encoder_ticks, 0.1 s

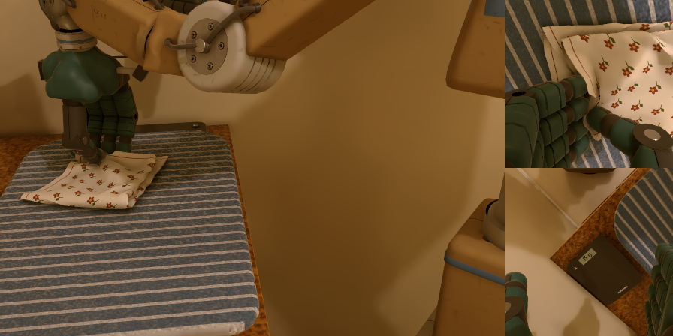R joints 67 -7 49 7 -111 -65, 646 4 266, 0 0 -100, 0 100 0, 156, tips 0 -96 181, 43 93 184, 14 93 184, -14 93 184, -43 93 184. L joints 43 18 59 19 -102 -61, 636 302 118, 0 -1 -100, -43 90 -1, 0, tips 0 10 176, 43 -11 182, 14 -11 182, -14 -11 182, -43 -11 182. Torso joints 739. Camera -94 785 515, 56 -69 -46, -78 -62 -1
2812,1967,2610,2128,781,1310,156,0,-96,181,43,93,184,14,93,184,-14,93,184,-43,93,184,2541,2249,2723,2259,892,1358,0,0,10,176,43,-11,182,14,-11,182,-14,-11,182,-43,-11,182,739

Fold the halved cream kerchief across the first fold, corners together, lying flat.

2812,1967,2610,2128,781,1310,156,0,-96,181,43,93,184,14,93,184,-14,93,184,-43,93,184,2551,2251,2727,2262,878,1354,0,0,-4,170,43,-4,179,14,-4,179,-14,-4,179,-43,-4,179,739
